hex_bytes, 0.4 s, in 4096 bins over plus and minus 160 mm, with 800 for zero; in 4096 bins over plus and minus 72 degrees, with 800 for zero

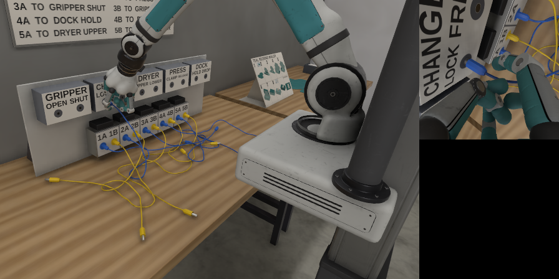R -293 364 937, -40 87 30, 21 40 -89, 35, tips 0 29 98, 19 -7 147, 16 22 108, -12 16 147, 14 5 119. Base. Camera 593, 4 45 89, 100 -9 0

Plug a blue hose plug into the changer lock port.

800800800800800800ED380080080072284678C80080080088B74B78D800800800800800800
